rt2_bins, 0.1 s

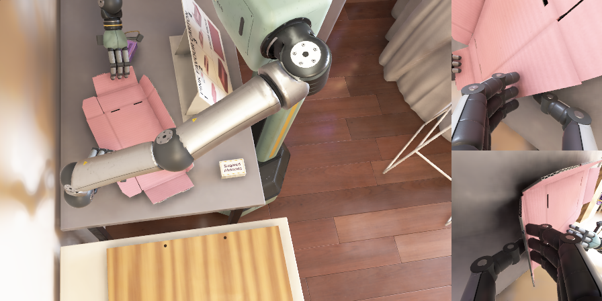R 414 -219 56, 26 69 -68, -7 71 70, 0, tips 0 -7 142, 23 6 144, 0 8 145, -23 9 146. L 566 52 35, -39 -57 -73, 42 60 -69, 19, tips 0 17 143, 23 -19 146, 0 -19 146, -23 -18 145. Base. Camera 534 605 1285, -24 -31 -92, -89 45 8

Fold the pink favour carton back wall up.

0 128 128 128 128 129 128 255 128 126 130 128 129 129 128 128 128 128 129 129 129 129 128 128 128 128 255 128 123 125 128 131 127 128 131 127 128 131 127 128 128 128
